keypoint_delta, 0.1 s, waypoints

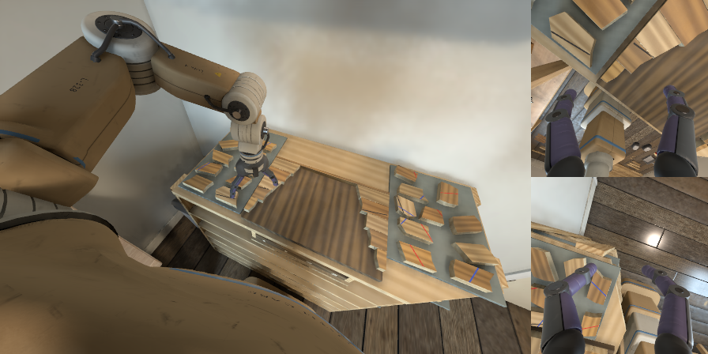R 684 452 30, 24 97 -4, -15 0 -99, 67, tips 0 -42 146, 0 42 147. L -37 475 335, 0 100 0, 94 0 33, 126, tips 0 75 146, 0 -74 147. Base. Camera 604, 0 78 63, 100 0 0

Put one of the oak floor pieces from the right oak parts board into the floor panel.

R499500500501500505499500496t500500500i500500500 L499500500i500500500 B500499509
